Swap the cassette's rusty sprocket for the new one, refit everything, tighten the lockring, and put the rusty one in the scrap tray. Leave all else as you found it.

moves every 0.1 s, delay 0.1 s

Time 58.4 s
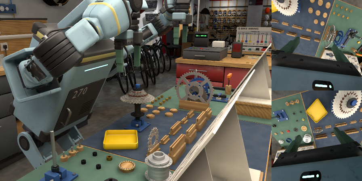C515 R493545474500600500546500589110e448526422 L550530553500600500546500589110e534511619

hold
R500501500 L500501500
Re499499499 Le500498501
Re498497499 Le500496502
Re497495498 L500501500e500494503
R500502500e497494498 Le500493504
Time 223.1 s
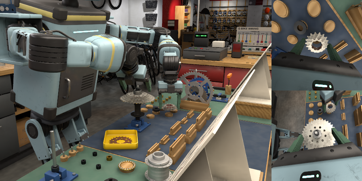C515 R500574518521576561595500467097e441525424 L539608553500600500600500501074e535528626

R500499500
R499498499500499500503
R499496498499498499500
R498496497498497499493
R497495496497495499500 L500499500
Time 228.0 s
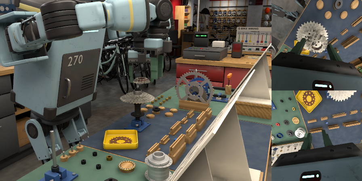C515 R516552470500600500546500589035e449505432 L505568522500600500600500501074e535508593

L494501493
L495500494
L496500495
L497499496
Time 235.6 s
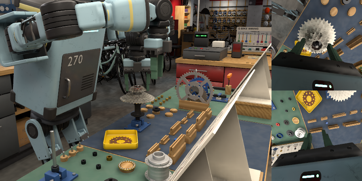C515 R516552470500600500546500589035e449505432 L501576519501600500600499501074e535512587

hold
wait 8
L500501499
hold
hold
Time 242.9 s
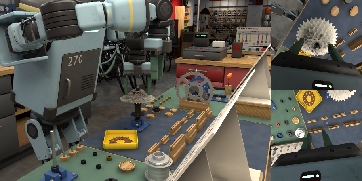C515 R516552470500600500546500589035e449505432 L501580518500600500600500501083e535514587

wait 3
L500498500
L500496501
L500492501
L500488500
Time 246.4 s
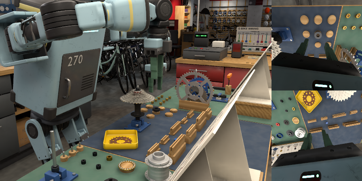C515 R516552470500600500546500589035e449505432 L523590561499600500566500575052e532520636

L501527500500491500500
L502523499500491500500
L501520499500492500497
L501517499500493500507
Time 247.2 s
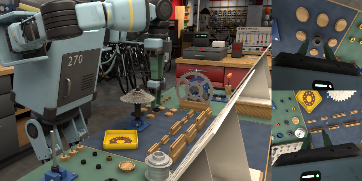C515 R516552470500600500546500589035e449505432 L524608561499600500548500588049e532529634

L500503501500498500503
hold
L499500500500500500496
hold
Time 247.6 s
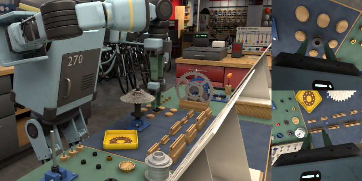C515 R516552470500600500546500589035e449505432 L524609561499600500546500589052e532530634

L500500500
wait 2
L501502500
L502503501500500499500
L501504501
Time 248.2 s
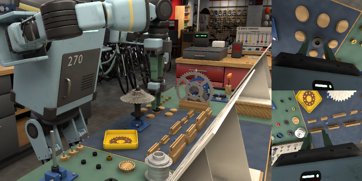C515 R516552470500600500546500589035e449505432 L524609561500600500546500589048e532530634

L501504501
L501504501
L500503500
L500503500
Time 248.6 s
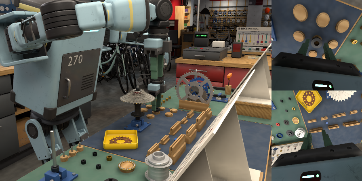C515 R516552470500600500546500589035e449505432 L525611562500600500546500589048e532531634

L500502500
hold
L500500500500500500460
L500500500500500500460
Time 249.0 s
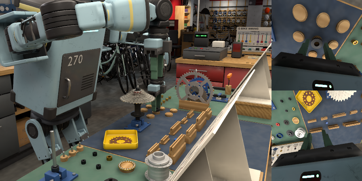C515 R516552470500600500546500589035e449505432 L524612562500600500546500589047e532531634

L500500500500500500460
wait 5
L500499500
L499497500500499500500
L499495500500498500500
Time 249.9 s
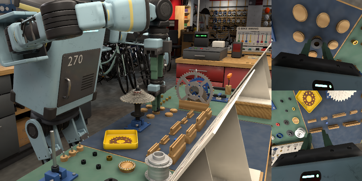C515 R516552470500600500546500589035e449505432 L524611562500600500546500589037e532531634

L500493501500497500500e501494500
L500489501500495500500
L500486501501494500500
L499483500501494500500
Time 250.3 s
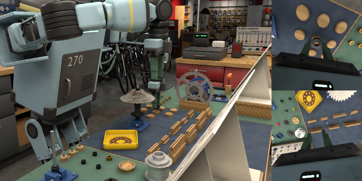C515 R516552470500600500546500589035e450505432 L524607562500600500540500591037e532529635

L498481499500493500500
L498479499500492500500
L498479499500491500500
L500476498500490500500
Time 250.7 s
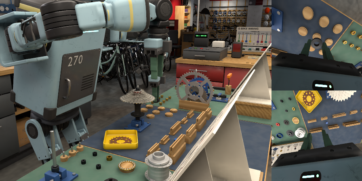C515 R516552470500600500546500589035e449505432 L524599562501600500530499595037e532526636

L500474498500489501500
L499473496500488500500e501486499
L497472495500488500500
L496472493500488500500
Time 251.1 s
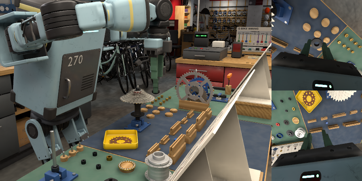C515 R516552470500600500546500589035e449505432 L523585560500600500510500599037e532520636

L496473492500487500500
L494475487500487500500
L491476481500487501500
L488478478501487501500e506485474
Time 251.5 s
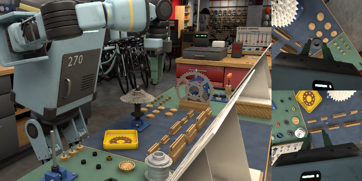C515 R516552470500600500546500589035e450505432 L520574554500600500490500600037e534515630

L486480475500487500500
L486484473500487500500
L486488472500487500500
L488491472500488500500
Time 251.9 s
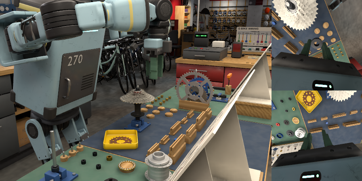C515 R516552470500600500546500589035e449505432 L514567544500600501473499596037e535510620

L488494474500488500500
L488497476499488500500
L487498477499489500500e499493474
L487500478500490500500
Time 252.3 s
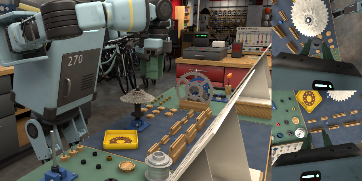C515 R516552470500600500546500589035e449505432 L509565533500600500455499589037e536508606

L488501480500491500500
L489501482500492500500
L490500484500492500500
L492501486499493500500
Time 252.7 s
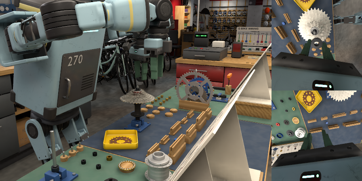C515 R516552470500600500546500589035e449505432 L504565524500600501443499582037e535506595

L494501488499494500500
L495503491500496500500
L497504493500497500500
L498504495500497500500
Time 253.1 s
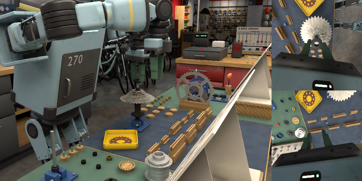C515 R516552470500600500546500589035e449505432 L501566520500600501437499578037e534506589

L498503498
hold
L500500500
hold
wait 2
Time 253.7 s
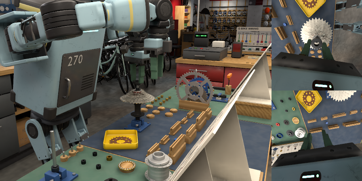C515 R516552470500600500546500589035e449505432 L500567519500600501435499576037e534507588

L500501500
L501502501
L501503501
L501503501
L500504501
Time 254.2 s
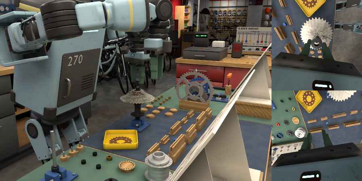C515 R516552470500600500546500589035e449505432 L501568519500600501435499576037e534507588

L500505500
L501505500
L501504500
hold
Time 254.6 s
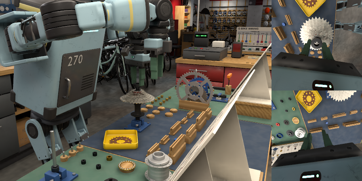C515 R516552470500600500546500589035e449505432 L501570519500600501435499576037e534508588

L500502500
hold
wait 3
L500502500
hold
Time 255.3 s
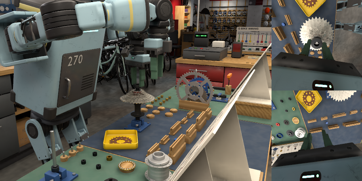C515 R516552470500600500546500589035e449505432 L501571519500600500435499576037e534509588

L500503500
hold
L501501500
L501501500
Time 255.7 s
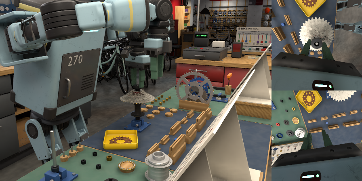C515 R516552470500600500546500589035e449505432 L501572519500600501435499576037e534509588

L501501501
L501501501
L500500500
L501500501
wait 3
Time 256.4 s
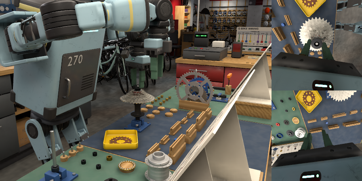C515 R516552470500600500546500589035e449505432 L501572519500600500435500576037e534510588

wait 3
L500500501
L500500500
hold
hold
L500500499
L500501499
L500502500
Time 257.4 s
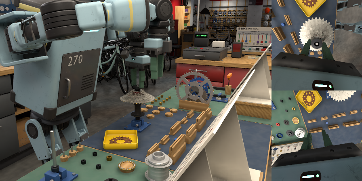C515 R516552470500600500546500589035e449505432 L501572519500600501435499576037e534510587

L499502500
L499501500499499500500
L500501500
L500501500500500500500
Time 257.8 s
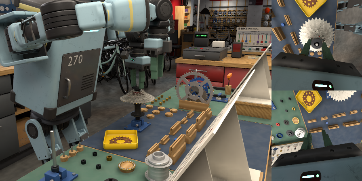C515 R516552470500600500546500589035e449505432 L501573519500600500435500576037e534510588

hold
hold
L500501500
hold
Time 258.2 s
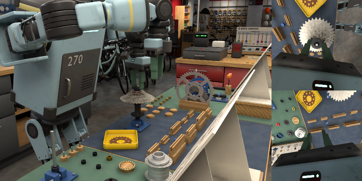C515 R516552470500600500546500589035e449505432 L501573519500600500435500576037e534510587

hold
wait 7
L500501500499501500500
L500501500499508500500
L500501500500515500500
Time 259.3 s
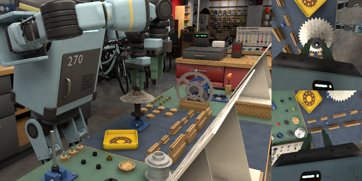C515 R516552470500600500546500589035e449505432 L501573519500600500436500577037e535511588

L500501500500518500500
L501501500500518500500
L501501500500518500500
L501501500500521499500
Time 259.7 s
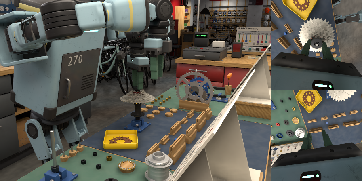C515 R516552470500600500546500589035e449505432 L501573519499600500459500591037e535511588

L501501501500533499500
L501502501500545500500e500501501
L501502501500551500500
L501502501500552500500
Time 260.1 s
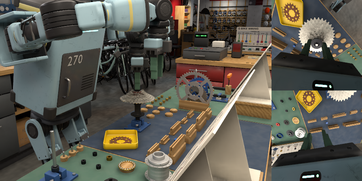C515 R516552470500600500546500589035e449505432 L501573519500600500524500597037e535512588

L501502501500552500500
L501502502500552500500e501502501
L501502502500553500500
L501502502500552500500
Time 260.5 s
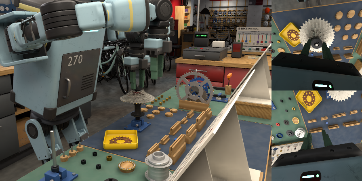C515 R516552470500600500546500589035e450505432 L501573519500600500587500550037e535514588

L501502501500552500500
L501502501500553500500e500501501
L501502501500553500500
L502502501500552500500
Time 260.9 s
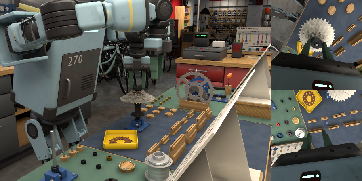C515 R516552470500600500546500589035e449505432 L501573519500600499596500472037e535515588

L502502501500552500500
L502501501500552499500e500500499
L502501501501552499500
L502502501501552499500
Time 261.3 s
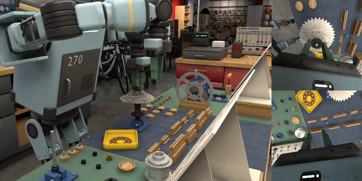C515 R516552470500600500546500589035e449505432 L501573519500600499556500417037e535516588

L502502500500553499500
L502502500500553499500e499500500
L502502500500552499500
L502502500500552499500
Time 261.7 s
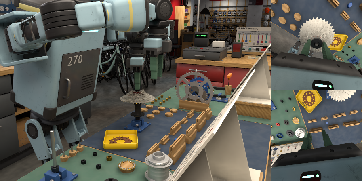C515 R516551470500600500546500589035e449505432 L501573519500600500469500405037e535516588

L501502500500552500500
L501502500500553500500e500500499
L501501500500553500500
L501501500500549500500
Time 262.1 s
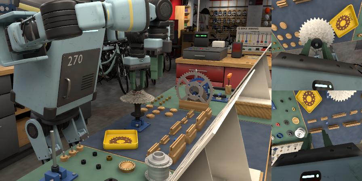C515 R516552470500600500546500589035e449505432 L501573519500600500415500447037e535517588

L502501500500530500500
L502501500500510500500
hold
hold
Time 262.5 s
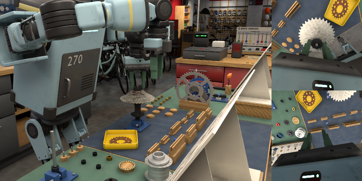C515 R516552470500600500546500589035e449505432 L501573519500600500402500482037e535518588

L501500500500500500500
hold
hold
hold
L500500500500500500500
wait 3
L500500500500500500514
L500500500500500500509
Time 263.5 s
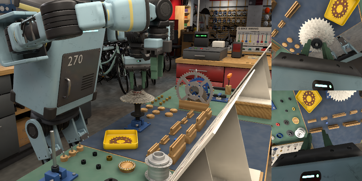C515 R516552470500600500546500589035e449505432 L501573519500600500402500482044e535518588

hold
hold
L500500500500495500500
L501501500500476500500
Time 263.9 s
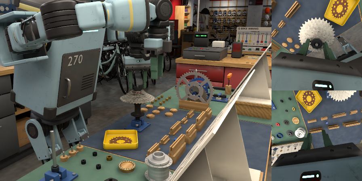C515 R516552470500600500546500589035e449505432 L501573519500600500402500480046e535518588

L501503500500458500500
L500502501500450500500
L500501501500448500500e500497500
L500500500500447500500
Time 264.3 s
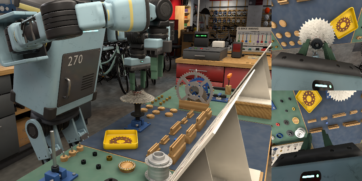C515 R516552470500600500546500589035e449505432 L501574519500600500432500427046e535518588

L500500500500448500500
L500500500500448500500
L500500500500447500500e499497500
L500500500500447500500
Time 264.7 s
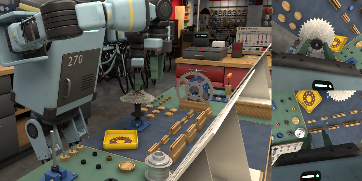C515 R516552470500600500546500589035e449505432 L501574519500600500505500400046e535518588

L500500499500448500500
L500502499500448500500e500499498
L500500500500448500500
L500500500500448500500
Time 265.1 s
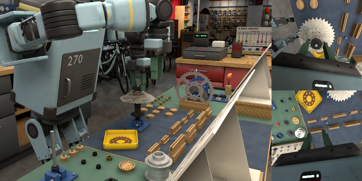C515 R516552470500600500546500589035e449505432 L501574518500600500576499435046e535517588

L500500500500448500500e500497500
L499500501500448501500
L499500501500448501500
L500501500500448500500
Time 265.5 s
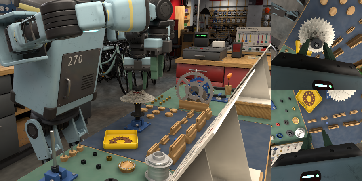C515 R516552470500600500546500589035e449505432 L501574519500600500598500518046e535516588

L500500500500447500500e500496499
L500500500500447500500
L500500500500448500500
L501500500500448500500
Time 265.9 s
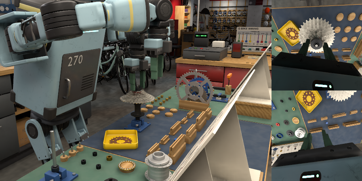C515 R516552470500600500546500589035e450505432 L501575519500600500563500578046e535515588

L501500500500448500500e499496501
L500500500500448500500
L500500500500448500500
L500502500500447500500
